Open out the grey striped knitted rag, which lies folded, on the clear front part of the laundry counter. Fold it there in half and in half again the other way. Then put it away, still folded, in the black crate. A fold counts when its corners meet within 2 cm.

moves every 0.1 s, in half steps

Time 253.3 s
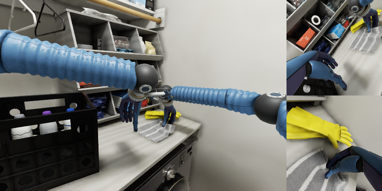C514 R541603472483597483571524567005t514524645i526543643m506545642r490542638e619536373 L491565389496600508544509411058t515495644i523423642m506422642r489422637e390496318

hold
Rt504543493
hold
hold
Rt505542493i493478487m499488493
hold
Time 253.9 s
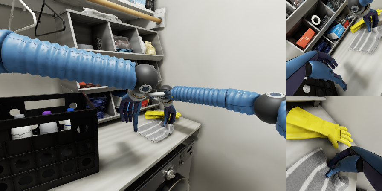C514 R541603472482597483571524567004t513526644i524544643m504545642r490542638e619536373 L491565389496600508544509411058t515495644i523423642m506422642r489422637e390496318

R501492496
R495478488503500497500
R484462479508500494500
R476450473510500490500
R470448467513500487500
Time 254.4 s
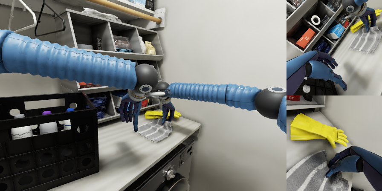C514 R538596469488599489572517567004t513526644i524544643m503545642r490542638e619531372 L491565390496600508544509411058t515495644i523423642m506422642r489422637e390496318

R463454460517500483500
R460460457521500478500
R463466460518500478500
R468474466515500481500t505542493
R479478475513500487500m502487493
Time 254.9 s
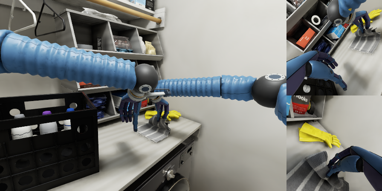C514 R529588460505600505573493568003t513527644i524544643m503546642r490543638e611520370 L491565389496600508544509411058t515495644i523423642m506422642r489422637e390496318

R487486481508500491500
hold
Rt504542493m498486493
hold
Rm499485492
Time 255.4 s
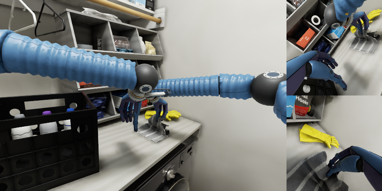C514 R528587459508599507573490568003t512527644i524544643m503546643r490542638e609518369 L491565390496600508544509411058t515495644i523423642m506422642r489422637e390496319

hold
hold
hold
R500496497
hold
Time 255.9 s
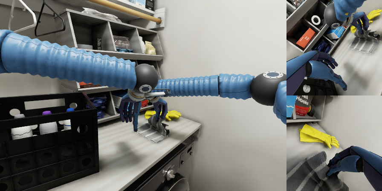C514 R527587459508599507573490568003t513528644i524544643m508546643r490542638e609518369 L491565389496600508544509411058t515495644i523423642m506422642r489422637e390496318

hold
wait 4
R490498484504500498500 L505496478500504500500
R474502471505500497500 L507496457500506500500
R462504458505498494500 L510496441500508500500e486502483
R459506456506498492500 L510496438500508500500e487500481
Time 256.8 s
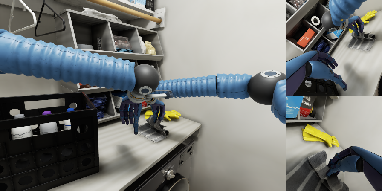C514 R523588454510599509572486568003t513528644i524544643m508546643r490542638e606517369 L492565383496600508541509409058t515495644i523423642m506422642r489422637e388496316

R463512460505500494500 L509496445500508500500e487502484
R471518469504502495500 L508498455500506500500e489504488
R474522471503500497500 L509498464500504500500e492502491
R478524474 L509498466497504500500
R481520476501500498500 L508496471
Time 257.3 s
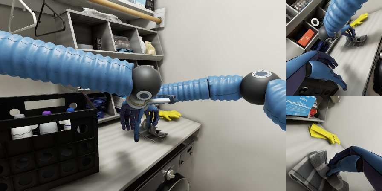C514 R514593446514598513571481567003t513528644i524544643m508546644r490542638e599518369 L494565371497600508536509407058t515495644i523423642m506422642r489422637e386495312

R484516479 L506496474500502500500
R489506485501500498500 L504496483
L504496493500502500500
R503496497
hold
